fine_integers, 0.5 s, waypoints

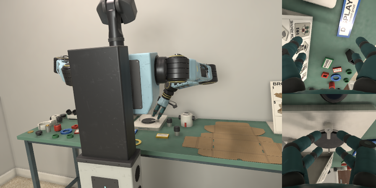R 523 -38 851, 2 47 -88, -100 5 1, 27, tips 19 -22 131, 19 22 131, -19 22 131, -19 -22 131. L 438 200 960, 0 0 -100, -98 -18 0, 99, tips 19 58 131, 19 -57 131, -19 -57 131, -19 57 131. Base. Camera -711 -336 1262, 93 30 -20, 29 -95 -7
52318,-3799,85092,-18991,19953,4800,2749,1859,-2177,13078,1857,2192,13116,-1857,2153,13061,-1857,-2164,13088,43770,20029,96002,24122,-20101,-28,9884,1858,5781,13114,1857,-5724,13099,-1857,-5719,13101,-1857,5748,13111,0,0,0

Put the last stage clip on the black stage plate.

54989,-9956,90039,-14947,23837,3382,2746,1859,-2240,13154,1857,2195,13114,-1857,2170,13060,-1857,-2164,13188,43778,20021,96005,24126,-20102,-27,9919,1858,5795,13111,1857,-5766,13085,-1857,-5650,13157,-1857,5778,13104,0,-5,0
